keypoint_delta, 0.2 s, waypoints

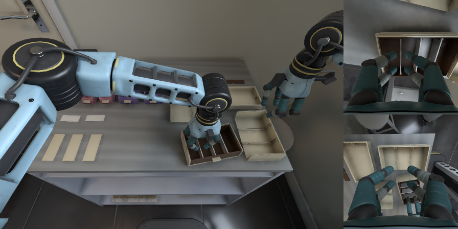R 302 376 309, 0 100 0, 0 0 -100, 27, tips 18 -22 131, 19 22 131, -19 22 131, -19 -22 131. L 90 476 250, 0 100 0, 98 0 19, 14, tips 19 15 131, 19 -15 131, -19 -16 131, -19 16 131. Base. Head 0 53. Camera 535, 0 80 60, 100 0 0

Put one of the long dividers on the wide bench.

R500500500500500496500500505t500500500i500501500m500500500r500500500 L500508500504499501496499499t500500500i500499500m500501500r500501500 B500500500
